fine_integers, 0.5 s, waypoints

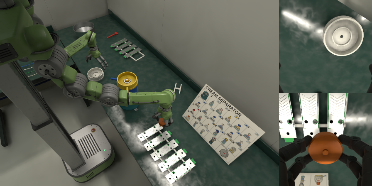R 514 -480 908, 0 0 -100, 0 100 0, 43, tips 18 -29 146, 18 29 146, -18 29 146, -18 -29 146. L 395 231 948, -1 -1 -100, -42 91 0, 126, tips 18 89 137, 18 -89 137, -18 -89 136, -18 89 137. Base. Camera 70 -902 1919, 35 54 -77, 83 -56 -2
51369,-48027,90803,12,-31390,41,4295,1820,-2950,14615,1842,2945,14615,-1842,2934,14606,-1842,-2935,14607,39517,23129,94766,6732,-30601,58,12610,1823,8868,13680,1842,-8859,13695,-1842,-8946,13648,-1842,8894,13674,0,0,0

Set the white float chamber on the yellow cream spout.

51371,-48035,90795,11,-31385,33,2785,1792,-1824,14316,2042,1150,14116,-1642,1128,14105,-1642,-1231,14199,40010,25764,89975,6751,-30698,48,12610,1818,8862,13683,1842,-8861,13690,-1842,-8976,13649,-1842,8919,13638,-12,4,1
